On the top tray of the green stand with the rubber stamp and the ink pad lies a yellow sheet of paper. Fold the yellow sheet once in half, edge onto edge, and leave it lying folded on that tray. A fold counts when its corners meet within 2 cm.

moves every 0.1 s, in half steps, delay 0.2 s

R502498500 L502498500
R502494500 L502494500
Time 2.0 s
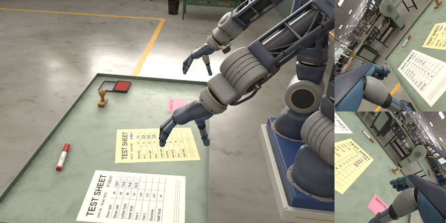C529 R534618539500600500401500512080t513490603i518589604m503590605r489590602e610522497 L513605404500600500599500488080t513510603i518411604m503411605r489410602e607521420

R502482500e500484500 L502482500e500484500
R502466500e500466500 L502466500e500466500
R502452498e502456498 L502452498e502456500
R502446498e506456496 L502446500e504458502
R502450500e504458498 L502450500e504458502
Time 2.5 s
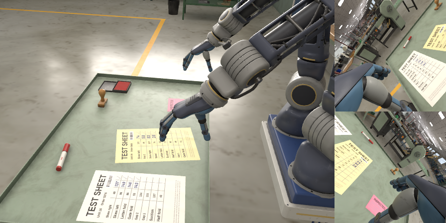C529 R534612539500600500401500512080t513490603i518589604m503590605r489590602e610517497 L513598404500600500599500488080t513510603i518411604m503411605r489410602e607516420

R504454502e502458500 L504454498e502458500
R502456498e500458500 L504456500e500458500
R502456498e500458500 L502456500e500458500
R502458500e498458500 L502458500e500458500
R504460500e498458500 L502460500e498458500
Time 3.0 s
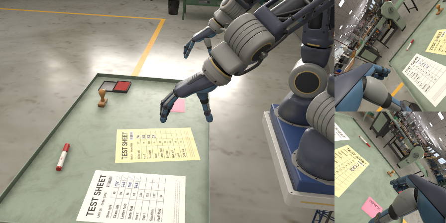C529 R534599539500600500401500512080t513490603i518589604m503590605r489590602e611505497 L513586404500600500599500488080t513510603i518411604m503411605r489410602e608505420

R502466498e494458504 L504468500e496458498
R502482500e494472506 L504482498e494470498
Re496490504 L502494500
hold
hold
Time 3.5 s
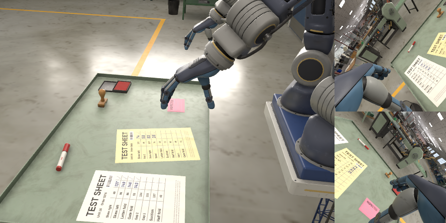C529 R534593540500600500401500512080t513490603i518589604m503590605r489590602e609497497 L513580404500600500599500488080t513510603i518411604m503411605r489410602e607496420

hold
Lt506499500i500496498m500496499r500496499
Lt521487500i501491496m500485496r498484493
Lt519478501i502493497m500482494r497483492
Lt514464499i502493496m500483492r497484490
Lt507464496i502493496m500484491r498485488
